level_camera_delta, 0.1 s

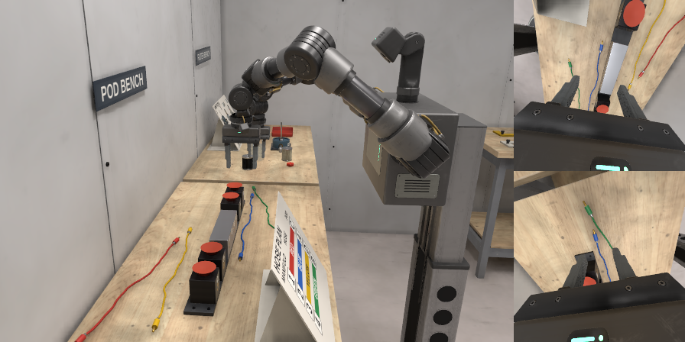R 0 541 1771, 0 100 0, 100 0 -9, 47. L -45 422 1279, 0 100 0, -100 0 9, 70. Base. Camera 733, 0 33 94, 100 0 0

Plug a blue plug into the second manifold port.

R499513499500500500482 L500523497500499501460 B500500500
